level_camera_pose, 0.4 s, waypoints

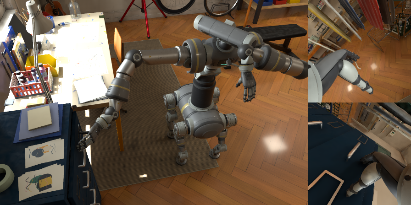R -364 948 741, -96 21 -20, 20 0 -98, 81, tips 13 -10 103, 18 89 104, 3 89 105, -11 90 102, -24 88 86. L 426 806 920, -3 99 11, -21 -11 97, 81, tips 13 10 103, 18 -89 104, 3 -89 105, -11 -90 102, -24 -88 86. Camera 1081, 0 69 73, 100 1 0
R409737435404521480520500402081t500500500i500500500m500500500r500500500l500500500 L606702480497599511479489597081t500500500i500500500m500500500r500500500l500500500

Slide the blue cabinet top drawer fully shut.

R406737435404521481520500402081m500500501
